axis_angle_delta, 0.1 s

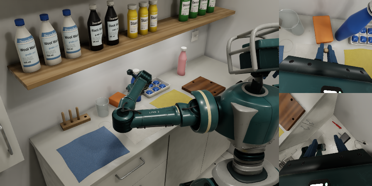R 340 -338 215, 35 0 -94, -1 -100 -1, 55. L 439 433 131, 55 19 -81, 35 -94 2, 13. Base. Camera -704 632 916, 81 -17 -56, -20 -98 0

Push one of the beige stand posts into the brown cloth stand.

right position: 0.0 0.0 0.0
left position: 1.7 -5.2 0.1; rotation: 0.00 0.00 -1.00 4.0; gripper: 0.1
base: 0.0 0.0 0.0
